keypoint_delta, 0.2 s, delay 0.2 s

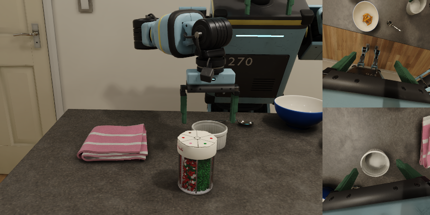R 118 308 756, 1 100 0, -100 1 0, 110. L 318 67 1008, 0 100 0, -100 0 5, 110. Camera 1291, 0 35 94, 100 0 0

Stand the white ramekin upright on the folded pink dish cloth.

R503512500
